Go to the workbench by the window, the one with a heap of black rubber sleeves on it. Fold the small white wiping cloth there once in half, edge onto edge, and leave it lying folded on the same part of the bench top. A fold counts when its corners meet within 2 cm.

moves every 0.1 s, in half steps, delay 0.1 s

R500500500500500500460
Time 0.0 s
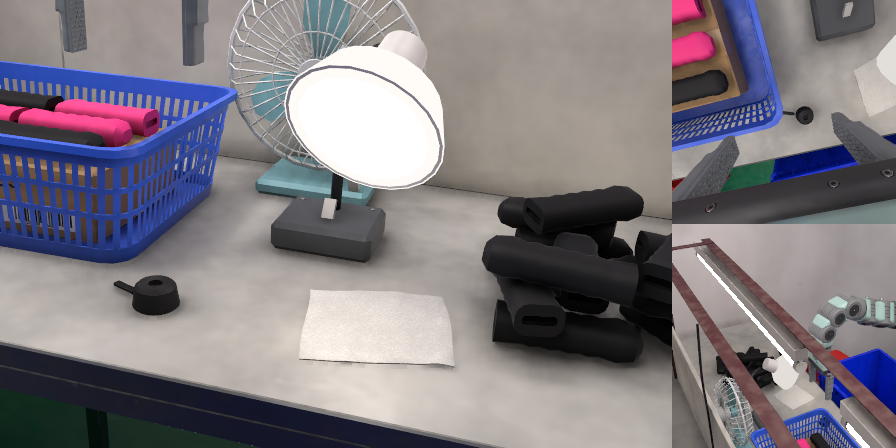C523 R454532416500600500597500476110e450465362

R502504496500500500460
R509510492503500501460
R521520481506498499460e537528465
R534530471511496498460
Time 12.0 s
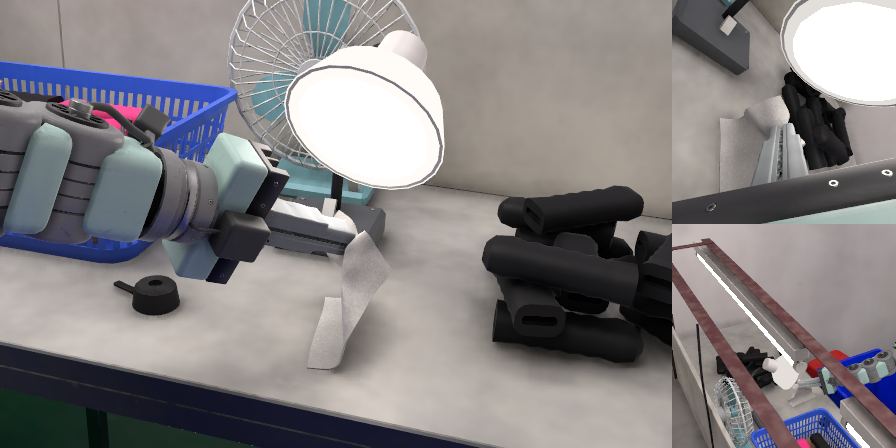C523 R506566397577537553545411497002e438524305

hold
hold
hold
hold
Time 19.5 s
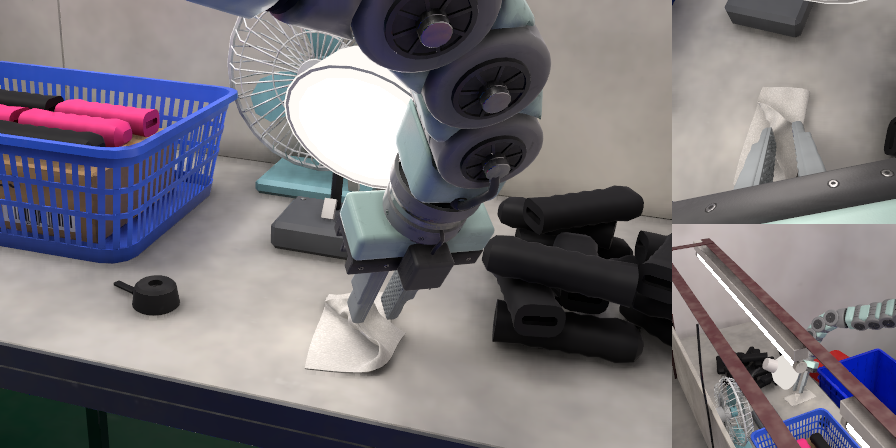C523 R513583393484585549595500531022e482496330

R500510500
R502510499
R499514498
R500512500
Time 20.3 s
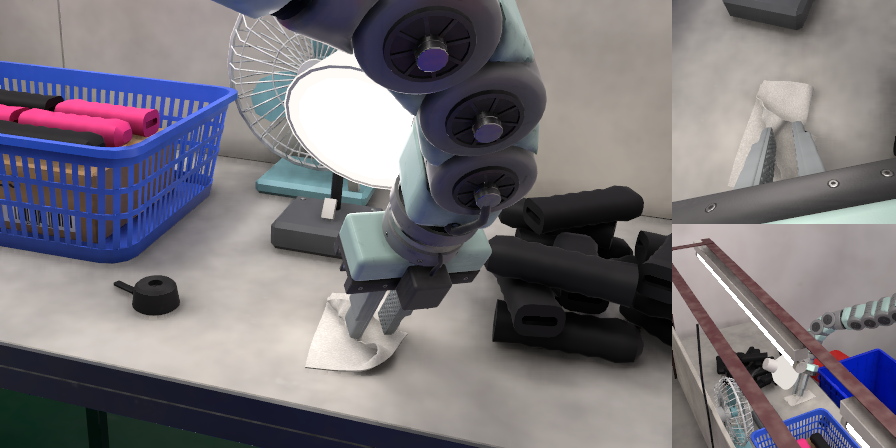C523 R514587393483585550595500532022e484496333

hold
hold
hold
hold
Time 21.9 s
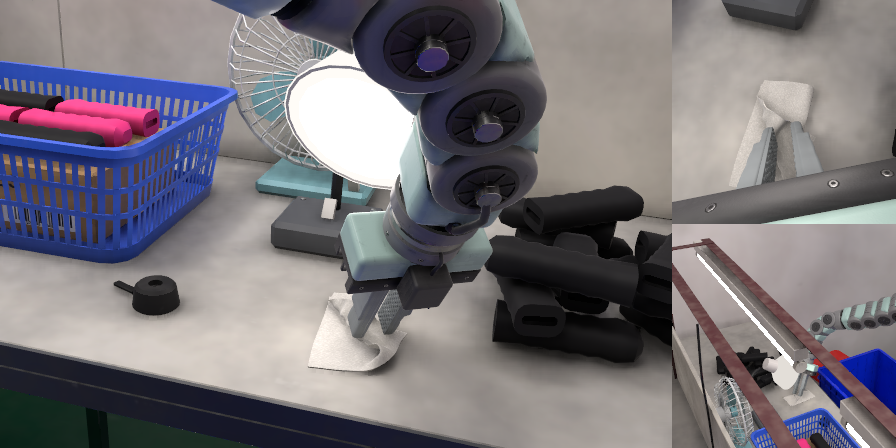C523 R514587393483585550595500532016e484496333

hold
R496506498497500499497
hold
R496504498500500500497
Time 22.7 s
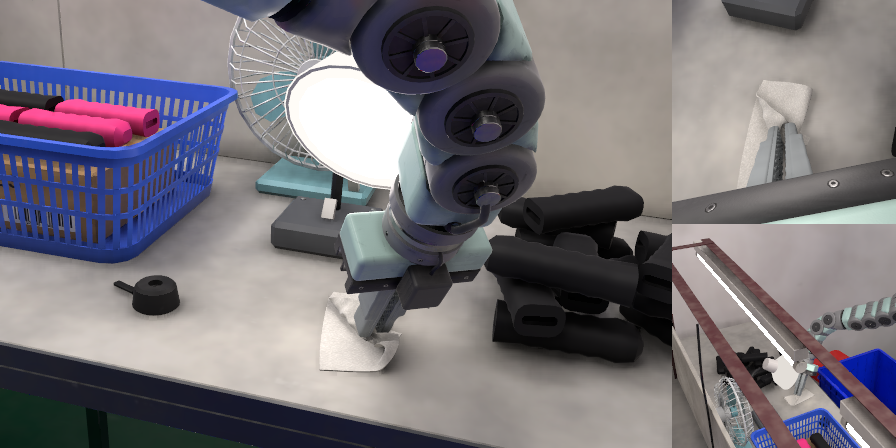C523 R514587393484585550595500532007e484496333

R496504498
hold
R497504499500500500500
hold
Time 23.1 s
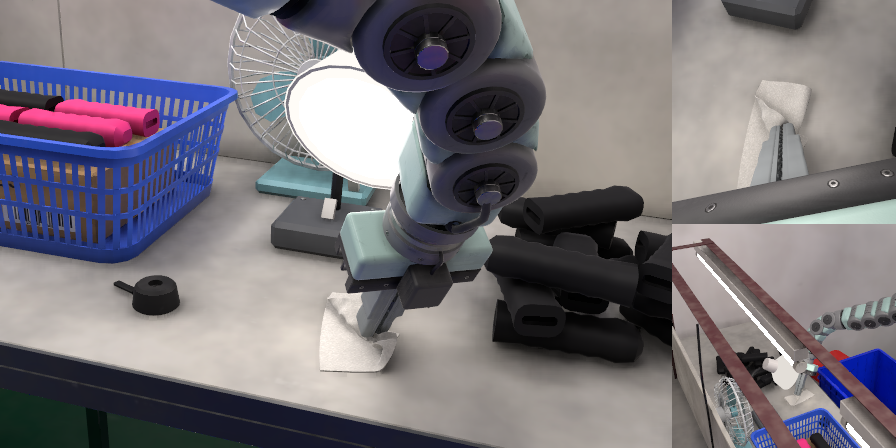C523 R514587393483585550595500532002e484496333

hold
hold
R499500498501500497500
R498498497502500492500
R497494495504502486500
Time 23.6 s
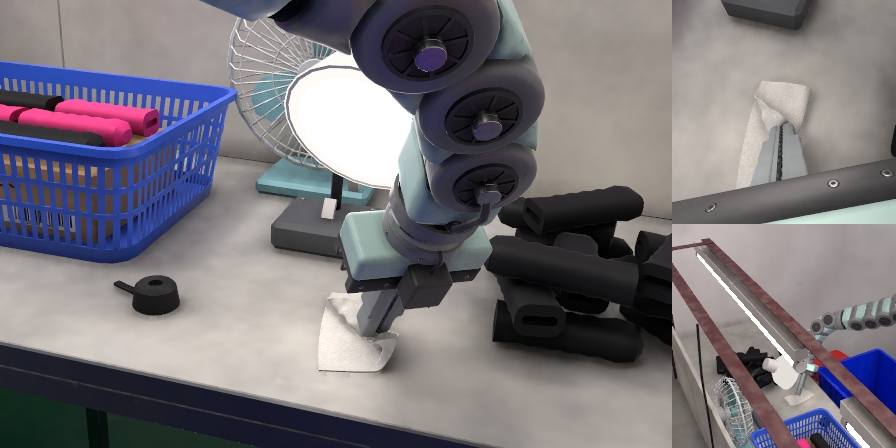C523 R514587393484585550595499531002e483497332

R494490494506502483500
R493486495509500479500
R490488494510500478500
R490490494510500478500
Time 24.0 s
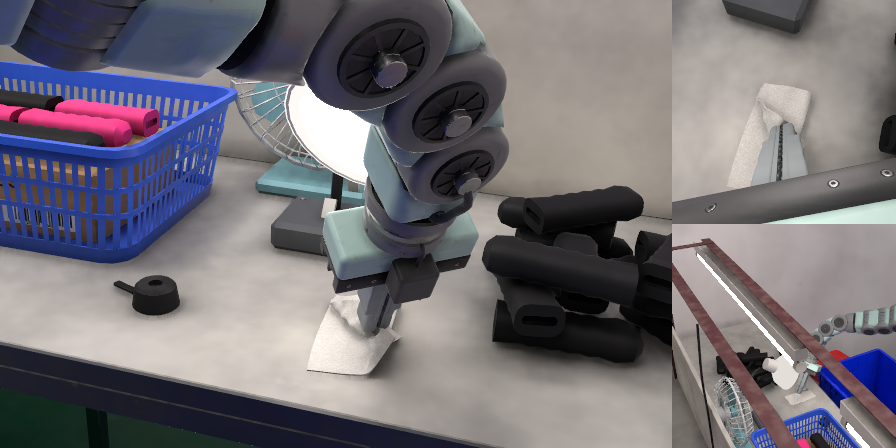C523 R513584392497585553594484531002e474506317

R493494492510500473500
R493496492513500470500
R491498492513500467500
R490500487513500467500
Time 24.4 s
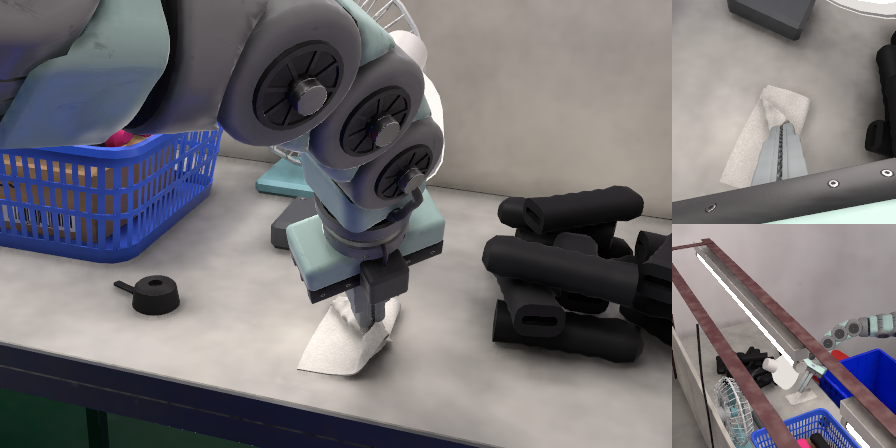C523 R512582390514580559588463529002e465511304

R490498490513498467500
R491500489512500468500
R493500492512500472500
R494502494511500475500
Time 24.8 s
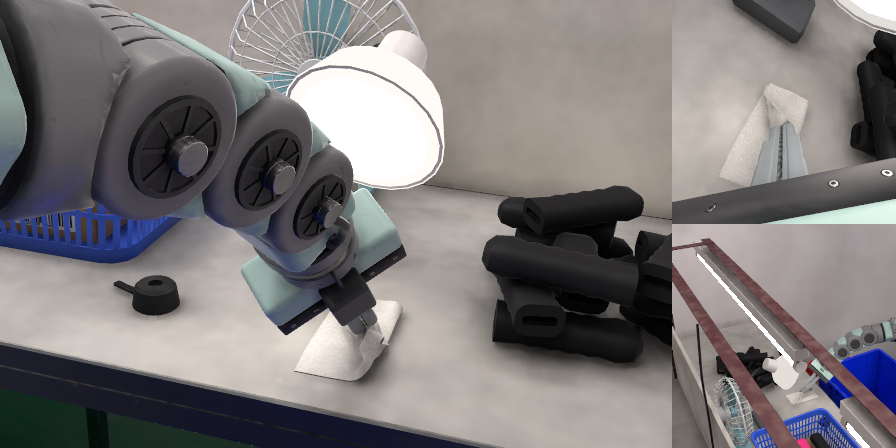C523 R511582388530571564578444526002e459515297

R494508490509500479500
R491510492508500482500
R495512491506500483500
R495510491505500485500
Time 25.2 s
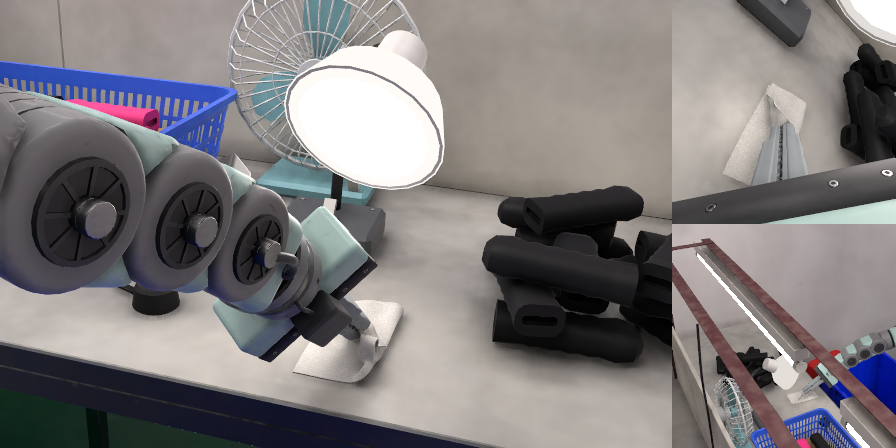C523 R509583387540562568569431522002e452520292

R494510494504500491500
R498504497
R500500500501500497500
hold
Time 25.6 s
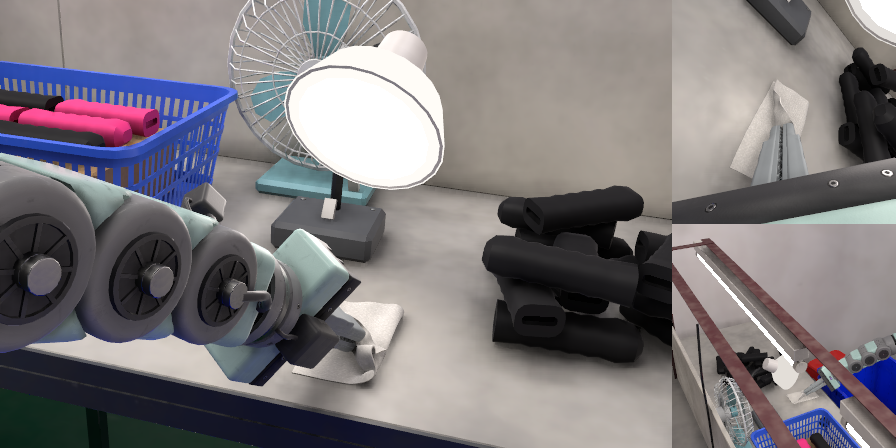C523 R509585385544557569563425521002e448523291

hold
hold
R500496500500500500514
R498494501
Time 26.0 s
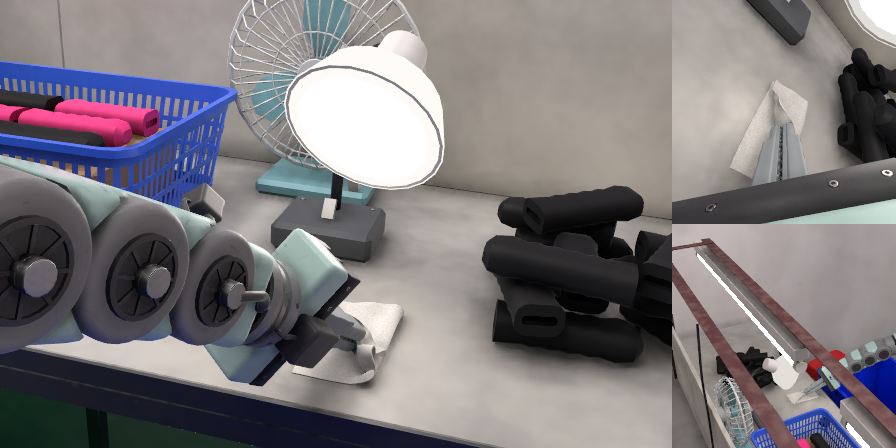C523 R508584386545556569563425521002e447523291

R498494501
R500498500500500500516
R501498497499500503500
R497496495500500507500
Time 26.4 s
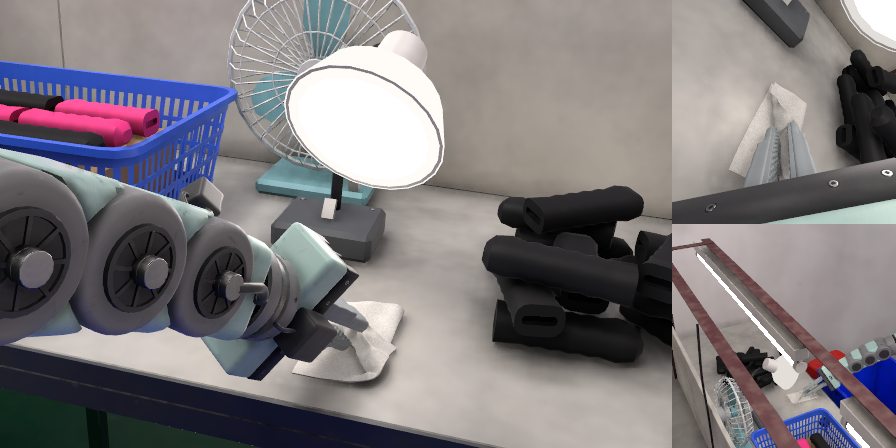C523 R508584386545557569563425521016e447523291

R493494495499500510500
R489494493495500512500
R489492493495498515500
R487492494496498514500
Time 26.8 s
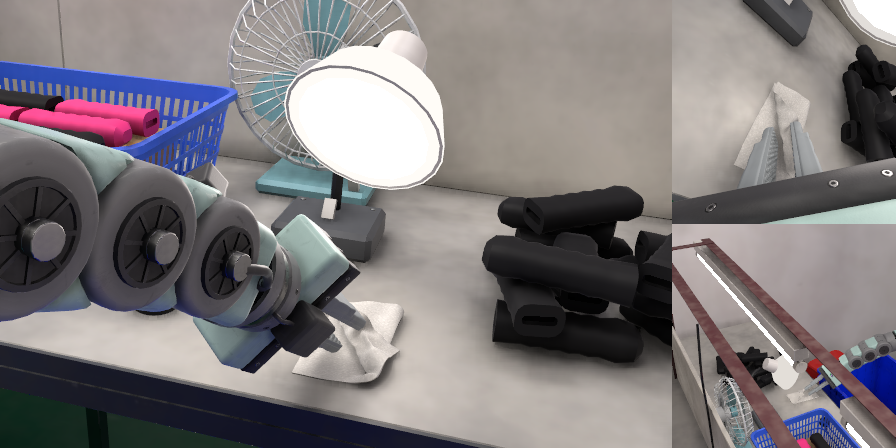C523 R506583384540561568569431522018e449521289

R487494494495500515500
R484494493495500515500
R490492494496500516500e525474495
R489492493496498516512
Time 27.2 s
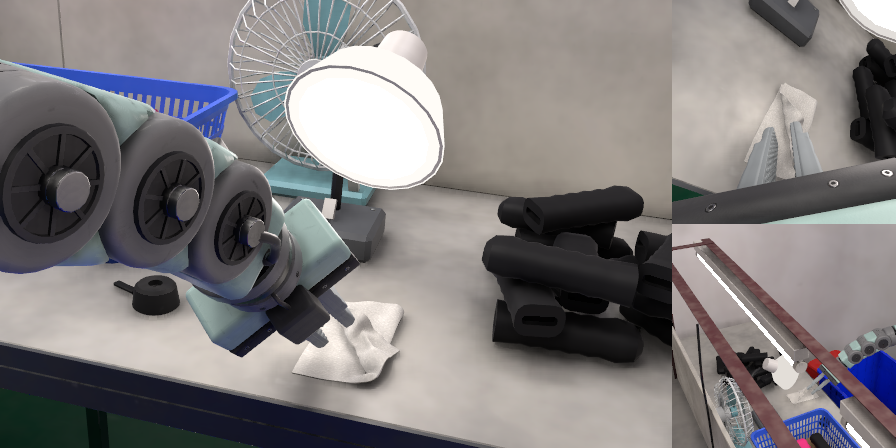C523 R504581382533567566575439524018e452517287

R490486494496498516500
R489482493493500520500
R488472491492500526500
R489460493490500531500
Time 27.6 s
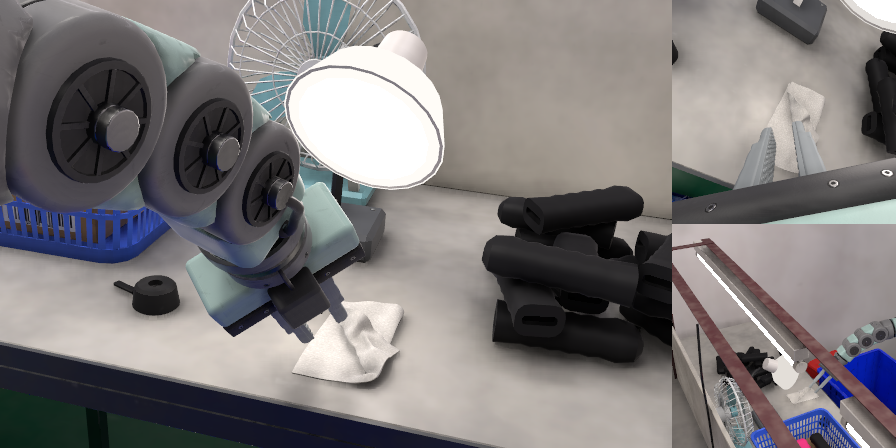C523 R501577380522575562584453527030e459510287

R490460490489498529500
R494464490490498527500
R494474494493498520500
R495484496496498514500
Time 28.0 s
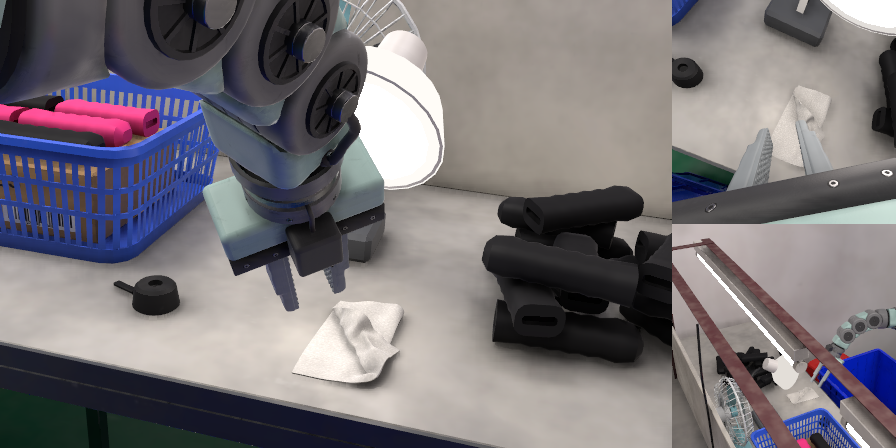C523 R499569379507581558591471530030e465504289

R496492498498500508500
hold
hold
hold
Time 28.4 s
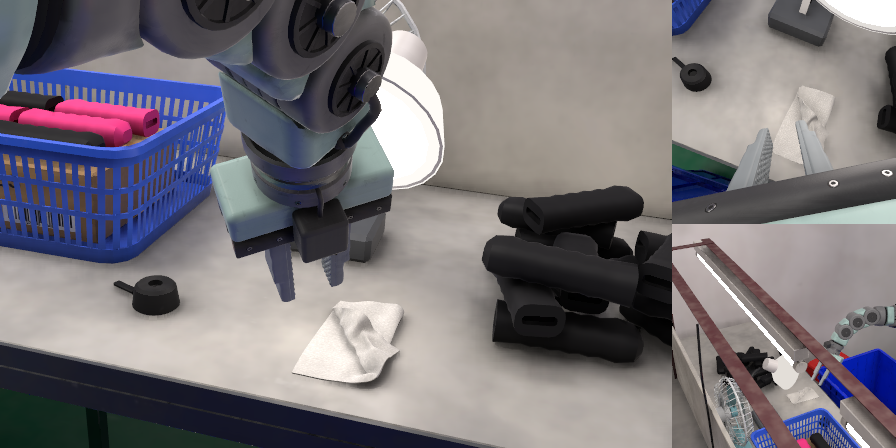C523 R499568378504582557592475530030e466503289

R509504504499500503489
R518510508497502506500
R534518515495504515500
R544526521493506520500
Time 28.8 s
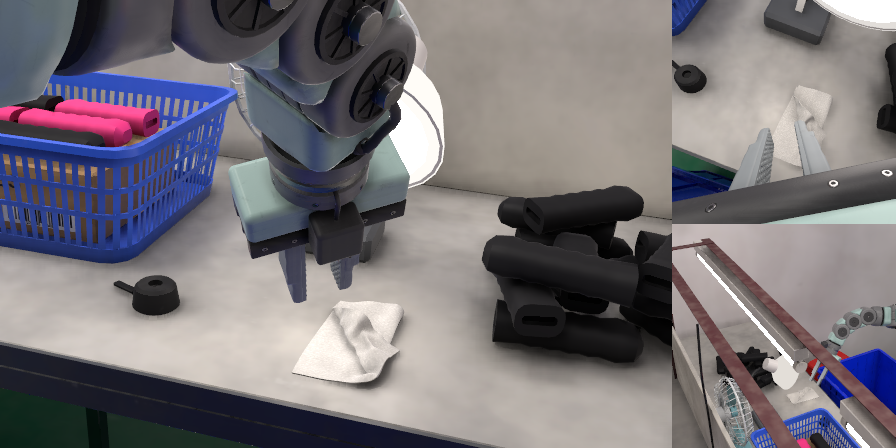C523 R502570379501583556593479529023e468503292

R552526526492508523500
R551526524490508522500
R538532522491506517500
R525536523494504510500
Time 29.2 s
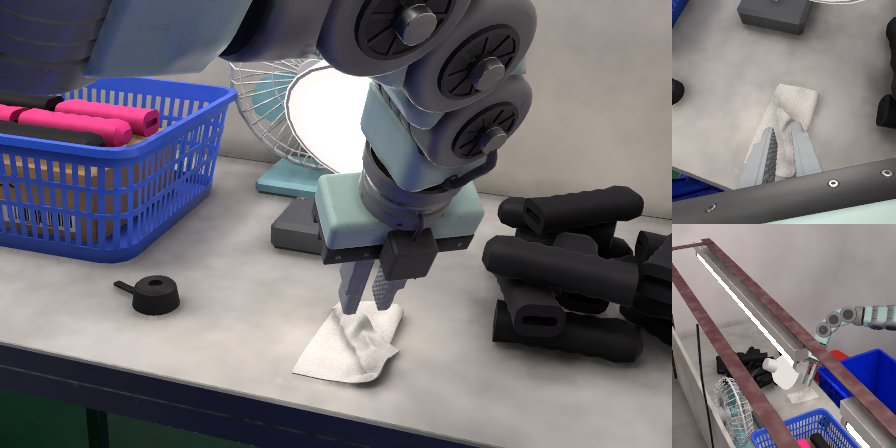C523 R512576385489585552596496526019e477502309

R512538516e510500550
R507528512e501504530
R502520503e497502515
Re499502505
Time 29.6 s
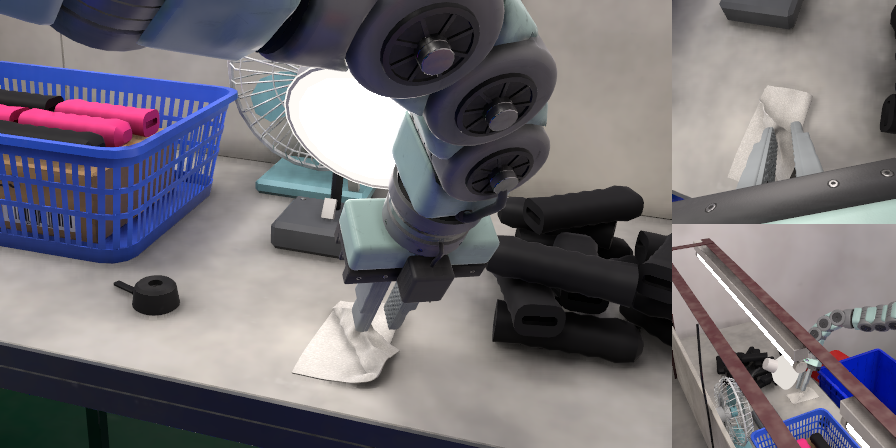C523 R514583388487585551597500525019e481501322

hold
R502500499
hold
R500502500
R500506500498500501500
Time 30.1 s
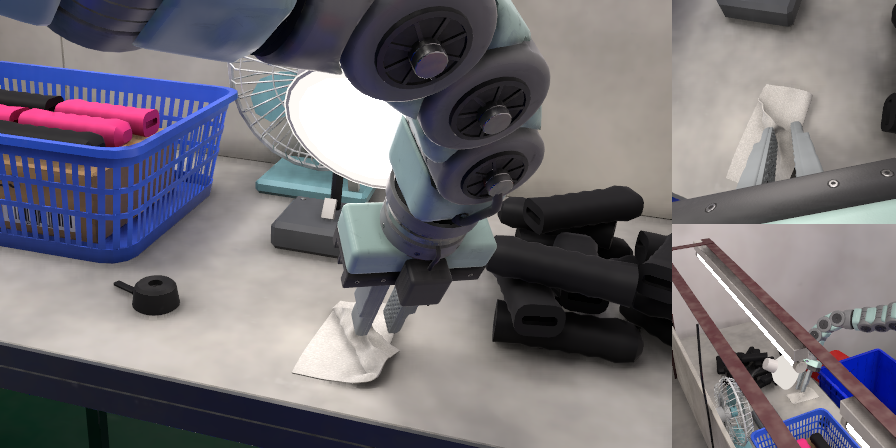C523 R514583388487585551597500525019e481501322

R500510500
R501510502
R498514497
R497514499
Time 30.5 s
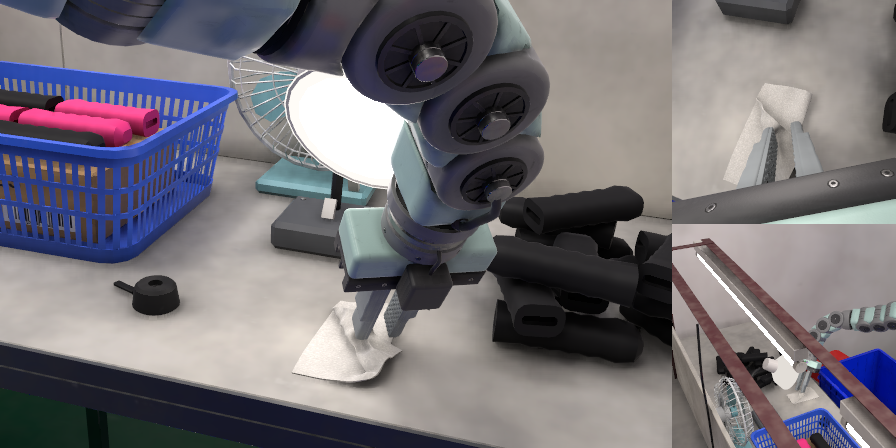C523 R514585388487585550597500525019e481501323

R497512499
R500512500
R500512500
R499500498
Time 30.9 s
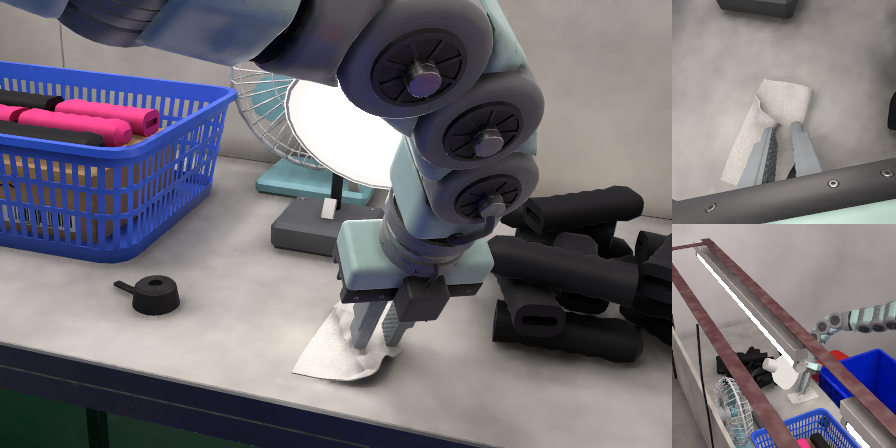C523 R514587389487585550597501525019e481501324

hold
hold
hold
hold
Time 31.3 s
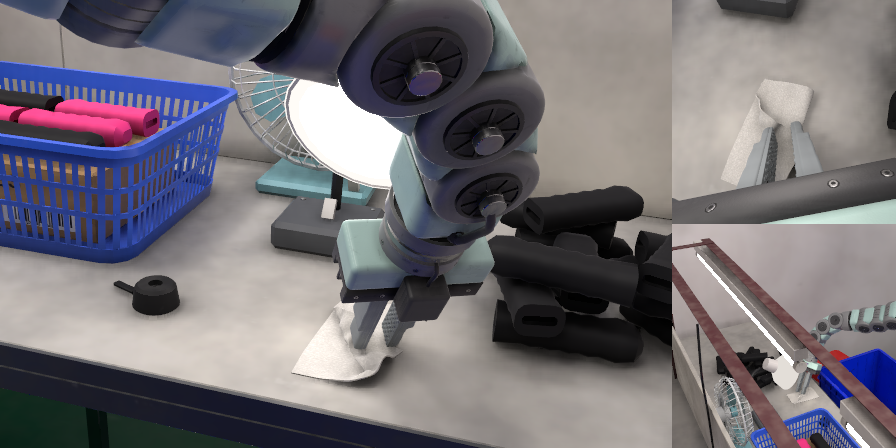C523 R514587388487586550597500525019e481501324

hold
R500502500
R500504500
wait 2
R500504500500500500497
hold
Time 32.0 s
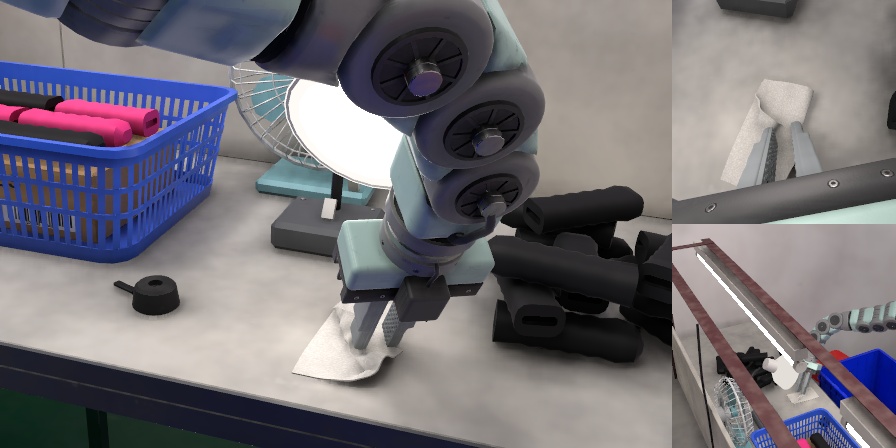C523 R514587388487585550597500525019e481501324

hold
hold
hold
R499502498500500500497
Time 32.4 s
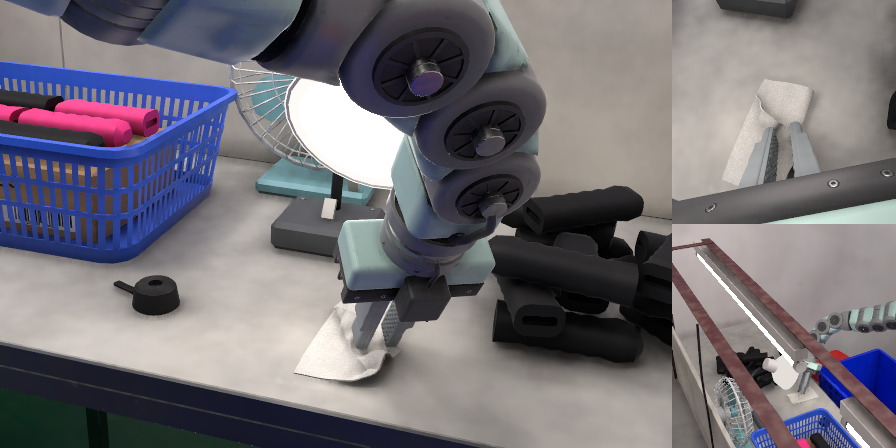C523 R514587388487585550597501525016e481501324

hold
R500504500
R500504500499500498497
hold
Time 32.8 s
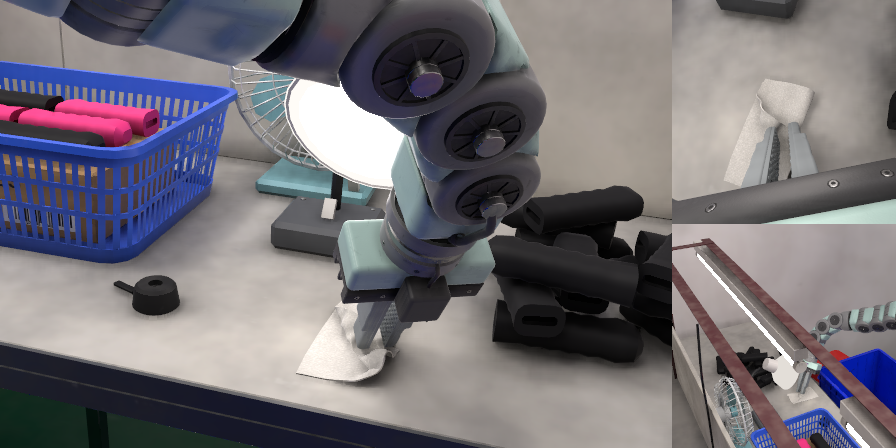C523 R514587388487585550597501525013e481501324

hold
hold
R499504498500500500497
hold
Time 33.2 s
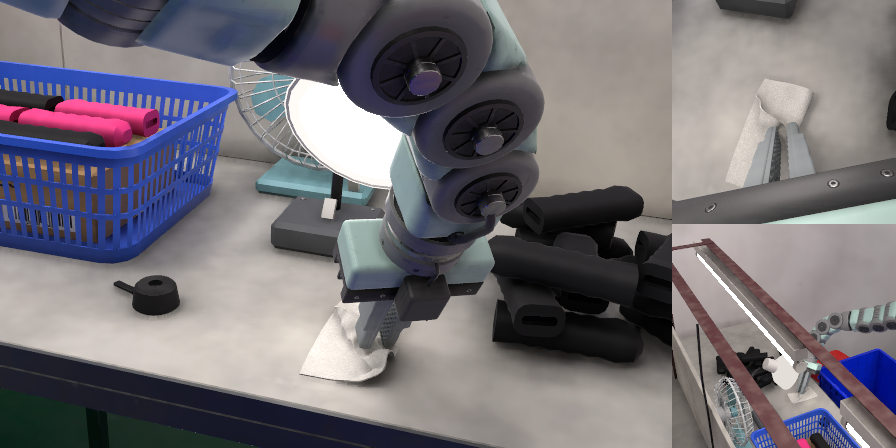C523 R514587388487586550597500525007e481501324

R499506498500500500497
hold
R497504499
hold
hold
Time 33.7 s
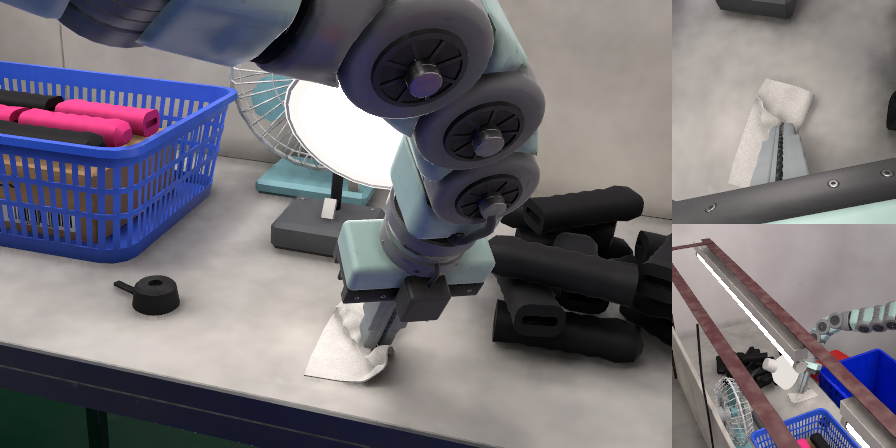C523 R514587389487585550597500525003e481501324

R499504498500500500508
hold
hold
hold
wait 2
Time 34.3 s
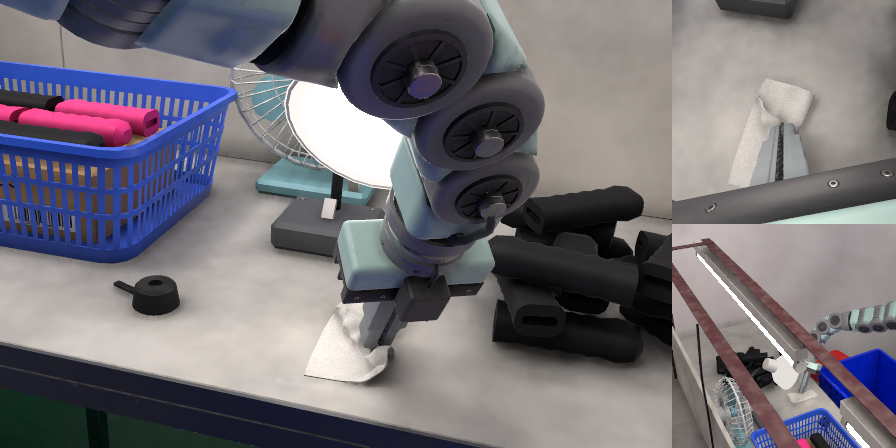C523 R514587388487585551597500525003e481501324

hold
R499500498501500497500
R498500497502500492500
R495496496503500485500
R495490499505500481500
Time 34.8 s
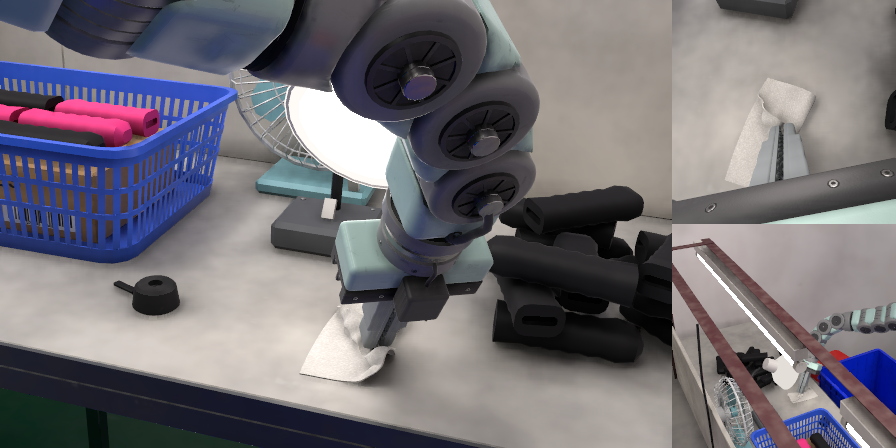C523 R514587388489586551597497525003e479503322

R492490498507500480500
R495486499508500477500
R494486497508500477500
R495488499509500479500
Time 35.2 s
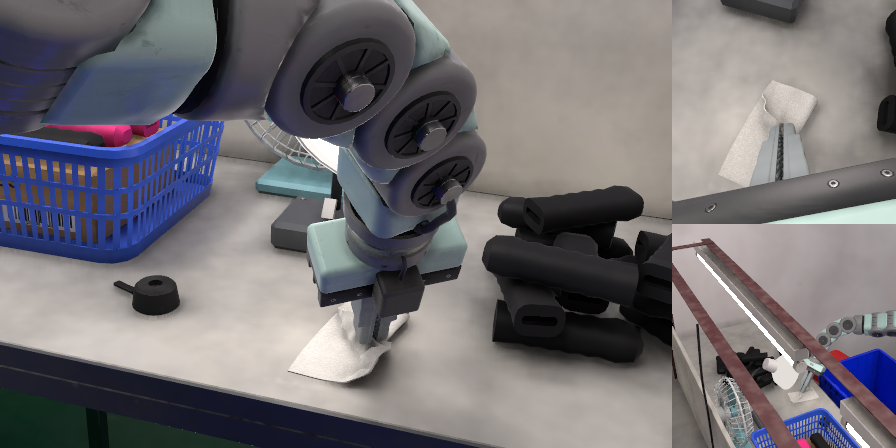C523 R513584387502585553595482525003e472508312

R496490500507500484500
R496492500505500488500
R498494501503500494500
hold
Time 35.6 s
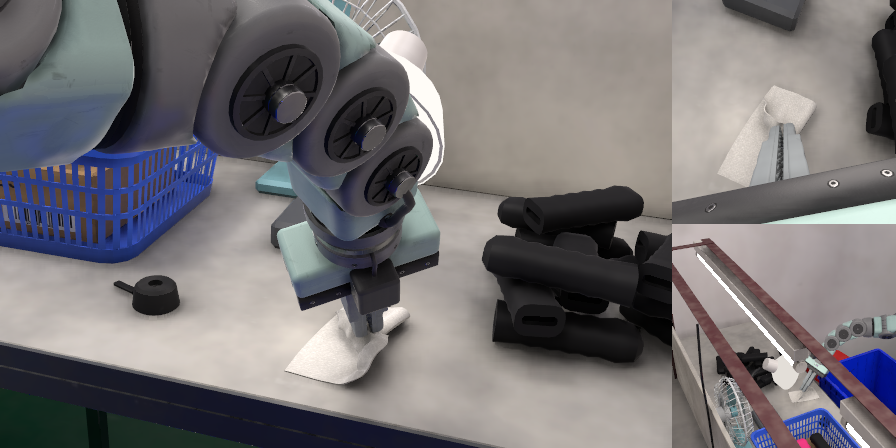C523 R512582387513581556592469524003e466511304

hold
hold
R502502503499500503490
R505504504498500508500
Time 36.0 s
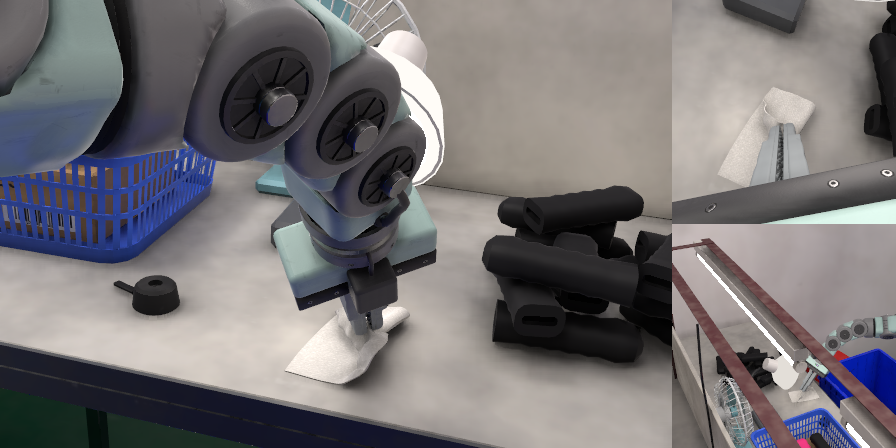C523 R512582387513581557592468523003e466511304

R508504509496500514500
R508502514496498516500
R506502515494498517500
R507506512494500517500
